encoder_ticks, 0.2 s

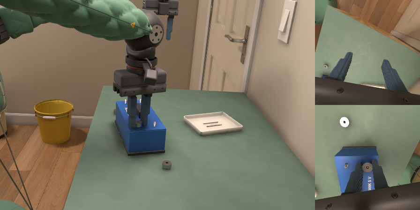R joints -23 127 22 118 118 -71 103, 638 -411 84, -1 -1 -100, -92 -40 1, 20. L joints 112 30 -89 100 -69 98 -7, 716 19 203, -1 0 -100, 98 20 -1, 60. Torso joints 454. Camera 598 -1126 416, 11 92 -38, 99 -9 7
1791,3488,2294,3389,3389,1241,3225,20,3321,2388,1033,3190,1260,3160,1973,60,454

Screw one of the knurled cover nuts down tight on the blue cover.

1798,3496,2284,3390,3392,1252,3286,14,3321,2389,1033,3190,1260,3160,1973,60,454
